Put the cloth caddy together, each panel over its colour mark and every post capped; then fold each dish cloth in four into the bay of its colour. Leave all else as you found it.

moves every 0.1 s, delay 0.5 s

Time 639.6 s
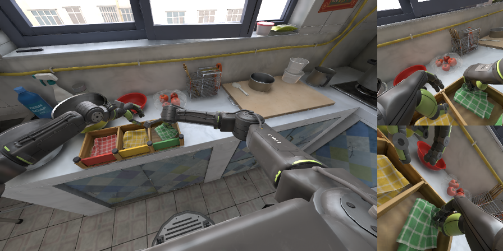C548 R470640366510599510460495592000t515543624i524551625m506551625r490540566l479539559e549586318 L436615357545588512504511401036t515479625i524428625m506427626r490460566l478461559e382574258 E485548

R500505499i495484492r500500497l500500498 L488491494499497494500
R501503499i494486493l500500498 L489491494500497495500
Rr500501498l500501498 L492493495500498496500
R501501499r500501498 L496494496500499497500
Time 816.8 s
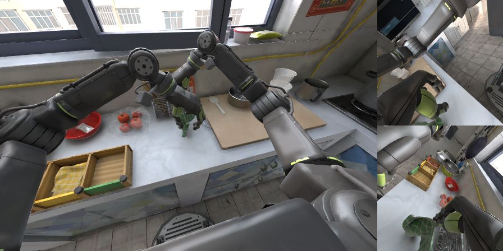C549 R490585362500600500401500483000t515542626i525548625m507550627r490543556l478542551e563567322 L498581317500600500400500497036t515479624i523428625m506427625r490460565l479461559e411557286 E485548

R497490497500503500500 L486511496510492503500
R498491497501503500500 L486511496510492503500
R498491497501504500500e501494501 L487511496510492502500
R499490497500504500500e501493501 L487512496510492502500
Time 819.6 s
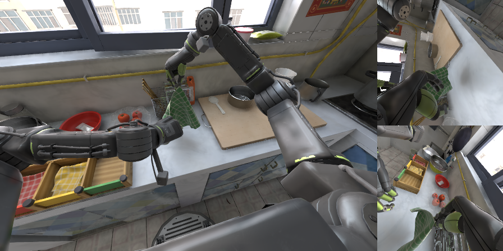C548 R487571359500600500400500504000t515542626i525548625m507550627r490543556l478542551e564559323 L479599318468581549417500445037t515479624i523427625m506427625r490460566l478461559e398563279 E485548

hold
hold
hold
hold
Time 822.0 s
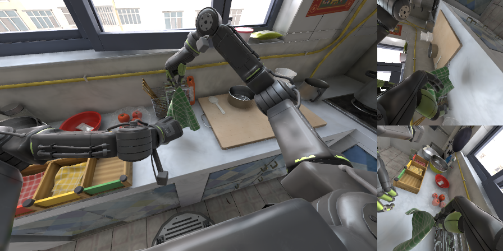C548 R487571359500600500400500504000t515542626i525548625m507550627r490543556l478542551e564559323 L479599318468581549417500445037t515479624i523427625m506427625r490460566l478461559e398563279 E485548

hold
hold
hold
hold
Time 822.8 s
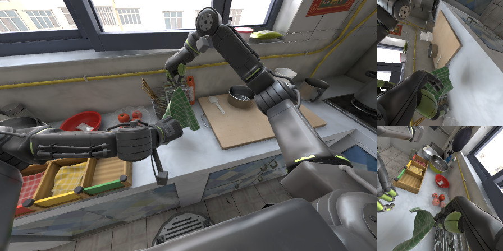C548 R487571359500600500400500504000t515542626i525548625m507550627r490543556l478542551e564559323 L479599318468581549417500445037t515479624i523427625m506427625r490460566l478461559e398563279 E485548

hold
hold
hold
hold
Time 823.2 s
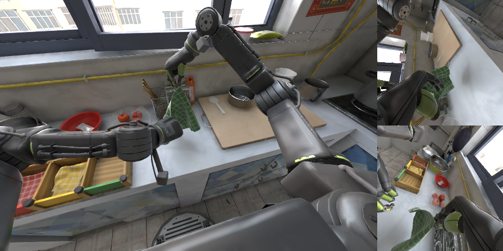C548 R487571359500600500400500504000t515542626i525548625m507550627r490543556l478542551e564559323 L479599318468581549417500445037t515479624i523427625m506427625r490460566l478461559e398563279 E485548

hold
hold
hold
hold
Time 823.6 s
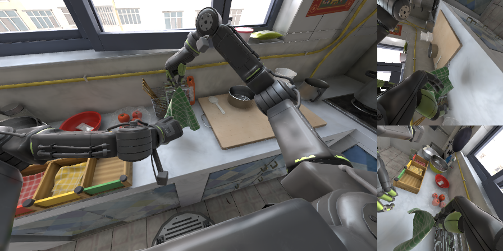C548 R487571359500600500400500504000t515542626i525548625m507550627r490543556l478542551e564559323 L479599318468581549417500445037t515479624i523427625m506427625r490460566l478461559e398563279 E485548

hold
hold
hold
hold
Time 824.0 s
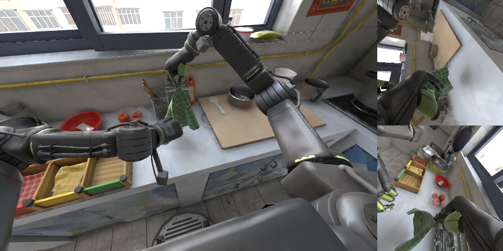C548 R487571359500600500400500504000t515542626i525548625m507550627r490543556l478542551e564559323 L479599318468581549417500445037t515479624i523427625m506427625r490460566l478461559e398563279 E485548

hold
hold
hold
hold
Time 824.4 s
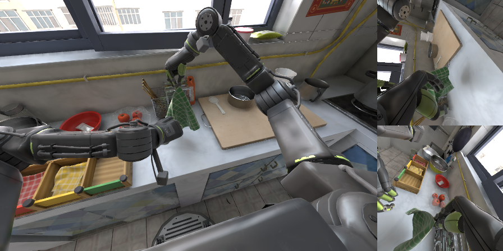C548 R487571359500600500400500504000t515542626i525548625m507550627r490543556l478542551e564559323 L479599318468581549417500445037t515479624i523427625m506427625r490460566l478461559e398563279 E485548

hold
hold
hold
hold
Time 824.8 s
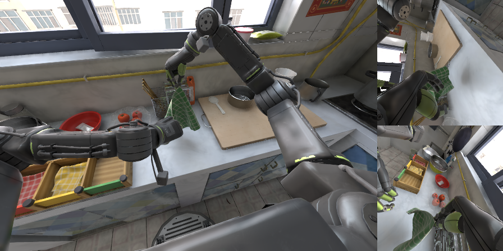C548 R487571359500600500400500504000t515542626i525548625m507550627r490543556l478542551e564559323 L479599318468581549417500445037t515479624i523427625m506427625r490460566l478461559e398563279 E485548

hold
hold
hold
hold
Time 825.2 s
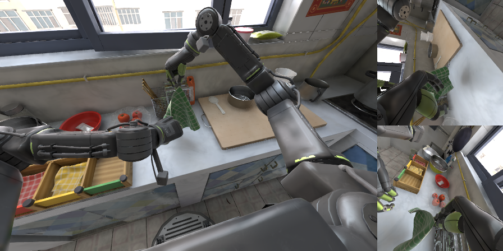C548 R487571359500600500400500504000t515542626i525548625m507550627r490543556l478542551e564559323 L479599318468581549417500445037t515479624i523427625m506427625r490460566l478461559e398563279 E485548

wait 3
L498498499
L496496499
L493494498499500500500
L490491498498499499500
L486489499498499498500
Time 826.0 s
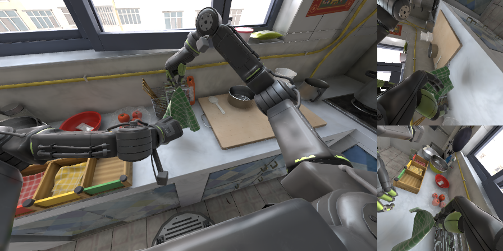C548 R487571359500600500400500504000t515542626i525548625m507550627r490543556l478542551e564559323 L479599318468581549417500445037t515479624i523427625m506427625r490460566l478461559e398563279 E485548

L484488499498499498500
L484489499498499499500
L484488499498499499500
L484488499498499499500
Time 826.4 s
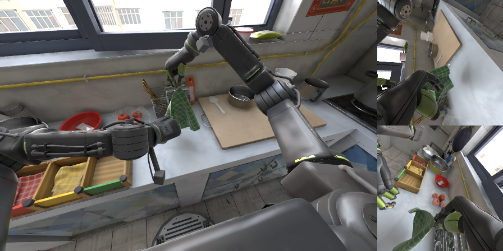C548 R487571359500600500400500504000t515542626i525548625m507550627r490543556l478542551e563559323 L476597318469583547417500444037t515479624i523427625m506427625r490460566l478461559e396561277 E485548

L485489498498499498500
L486490498498499498500
L487491498498499499500
L491494499
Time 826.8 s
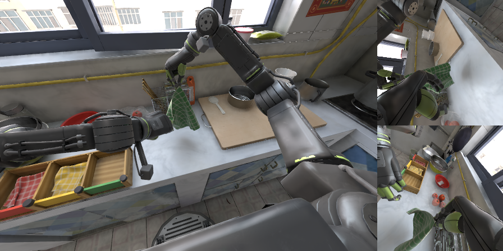C548 R487571359500600500400500504000t515542626i525548625m507550627r490543556l478542551e564559323 L470593318470584544418500443037t515479624i523427625m506427625r490460566l478461559e389558271 E485548

L495496499499500500500
hold
hold
hold
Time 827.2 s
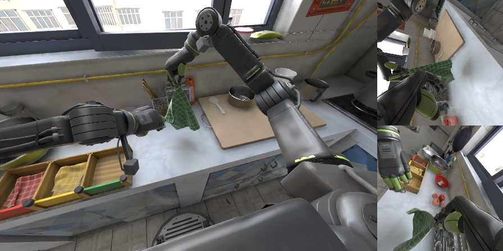C548 R487571359500600500400500504000t515542626i525548625m507550627r490543556l478542551e564559323 L463589318471586541418500442037t515479624i523427625m506427625r490460566l478461559e385556266 E485548

hold
hold
L501499499
L502499499
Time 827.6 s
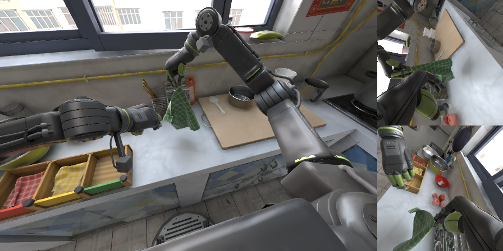C548 R487571359500600500400500504000t515542626i525548625m507550627r490543556l478542551e564559323 L462588318471587541418500442037t515479624i523427625m506427625r490460566l478461559e384556265 E485548

hold
hold
hold
hold
hold
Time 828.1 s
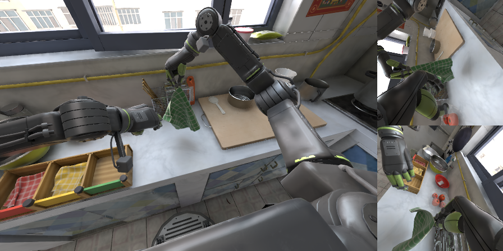C548 R487571359500600500400500504000t515542626i525548625m507550627r490543556l478542551e564559323 L462588318471587541418500442037t515479624i523427625m506427625r490460566l478461559e384556265 E485548

hold
hold
L500499499
hold
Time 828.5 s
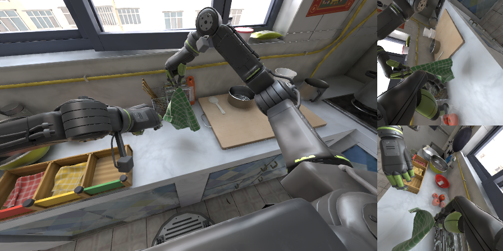C548 R487571359500600500400500504000t515542626i525548625m507550627r490543556l478542551e564559323 L463588318471587541418500442037t515479624i523427625m506427625r490460566l478461559e384556265 E485548

hold
hold
hold
hold
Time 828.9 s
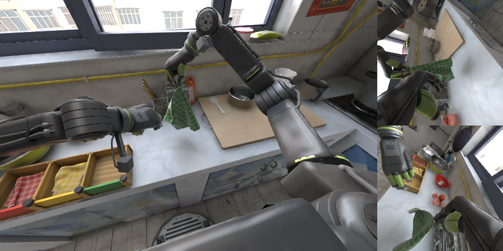C548 R487571359500600500400500504000t515542626i525548625m507550627r490543556l478542551e564559323 L462588318471587541418500442037t515479624i523427625m506427625r490460566l478461559e384556265 E485548

L501499499
R500499499501501500500 L502500500501500501500
R500499499501502500500 L504500501502499501500e504497505
R501499498500503500500 L506500502503499502500
R501499498500504500500 L508500503505499503500
R500500499500505500500 L510500503506499504500
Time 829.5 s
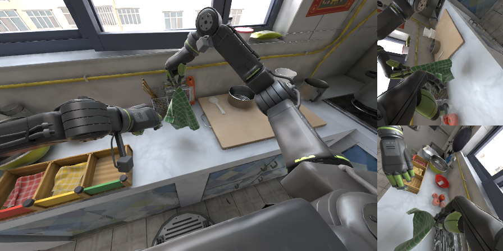C548 R487571359500600500400500504000t515542626i525548625m507550627r490543556l478542551e564559323 L463588318471587541418500442037t515479624i523427625m506427625r490460566l478461559e384556265 E485548

R500499499500506500500 L512500503506499505500
R500499499500507500500 L512501504506499505500
R500499499500507500500 L512501504507499505500
R500499499500506500500 L511501504507499505500
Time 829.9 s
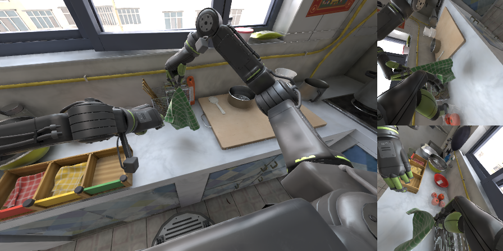C548 R487571359500600500400500508000t515542626i525548625m507550627r490543556l478542551e565560323 L465589319468584544419500441037t515479624i523427625m506427625r490460566l478461559e387555268 E485548

R500498498500506500500 L512501504507499505500
R500498499500507500500 L511501505507499505500
R500498499500507500500 L511501506507499505500
R500499498501507500500 L510501506507498505500
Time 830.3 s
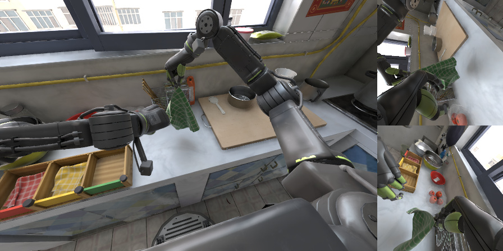C548 R487571359500600500402500519000t515542626i525548625m507550627r490543556l478542551e566560322 L470589322460576552420499440037t515479624i523427625m506427625r490460566l478461559e393555275 E485548

R500499498501506500500 L509500508507498505500
R500499499500506500500 L509500509507499505500
R500498499500507500500 L508500510507499505500
R499498499500507500500 L507500511507499506500
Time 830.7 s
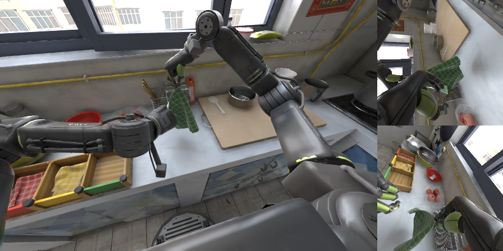C548 R487571359500600500404501527000t515542626i525548625m507550627r490543556l478542551e567560322 L474589324455568558421500439037t515479624i523427625m506427625r490460566l478461559e400556281 E485548

R499498499500506500500 L506499511506499506500t500495500i500502500m500502500r500500499l501499500
R499499498500506500500 L506499511506499505500t500499500e514497507
R500499498500506500500 L506499510506498504500t500494499i500503499m500503499l500500499e513498507
R500499498500506500500 L505500509506499504500t500501500i501500500m501500500l500500501e512498505
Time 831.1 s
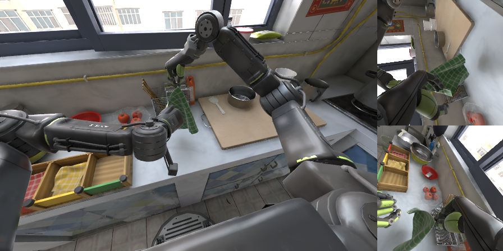C548 R487571359500600500407500537000t515542626i525548625m507550626r490543556l478542551e568560322 L478590329449558563423500437037t515479624i523427625m506427625r490460566l478461559e408556285 E485548

R500499499500505500500 L504500507505499504500i500500501m500500501
R499499499500504500500 L503499506504499503500t500503501i500500501m500500501
L502499504
R499498498501501500500 L501499502502500501500
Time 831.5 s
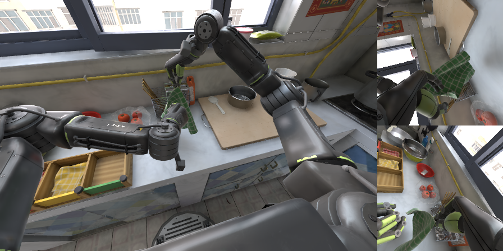C548 R487571359500600500411500545000t515542626i525548625m507549626r490543556l478542551e568560322 L480589334443548566424500435032t515476624i523429625m506429625r490460566l479461559e414555288 E485548

Ll500500499
R499499499
hold
hold
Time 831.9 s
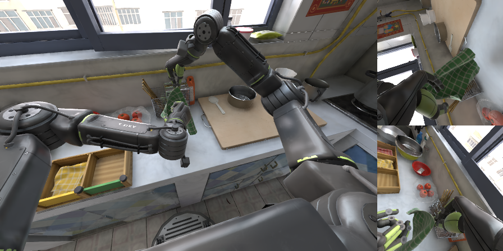C548 R487571359500600500413500550000t515542626i525548625m507549626r490543556l478542551e568559322 L482589338440542568425500434033t515477624i524429626m506429626r490460566l479461560e418554290 E485548

Lr500500501
hold
R499498498 L499499498
L498499498
hold
